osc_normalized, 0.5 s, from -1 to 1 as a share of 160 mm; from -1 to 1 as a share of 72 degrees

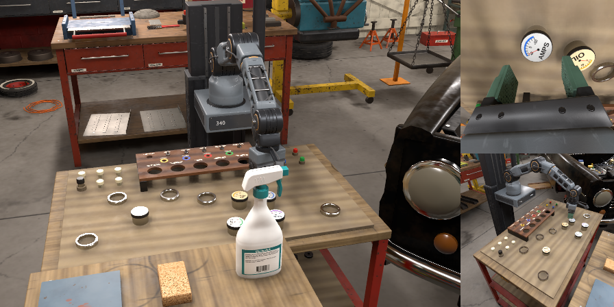R 662 -12 102, 1 -1 -100, 22 -98 1, 68. Base. Camera 1904 -407 845, -87 20 -45, 23 97 0

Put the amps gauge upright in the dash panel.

[0.073, 0.005, -0.042, 0.000, 0.003, -0.004, -0.45, 0.000, 0.000, 0.000]
